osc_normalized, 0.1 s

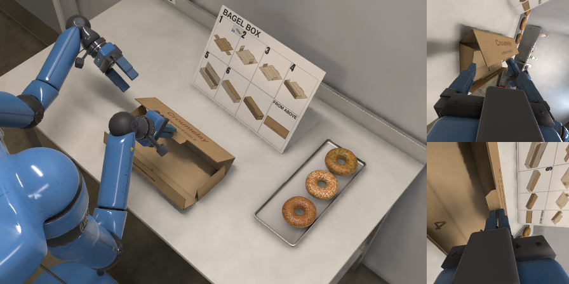R 552 4 124, 68 -1 -74, 74 -2 68, 8. L 583 210 165, 6 -86 -50, 3 -50 87, 94. Base. Camera -57 -720 1356, 44 39 -81, 67 -74 0

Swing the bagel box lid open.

[0.000, 0.000, 0.000, 0.000, 0.000, 0.000, 0.80, 0.000, 0.000, 0.000, 0.000, 0.000, 0.000, -0.99, 0.000, 0.000, 0.000]
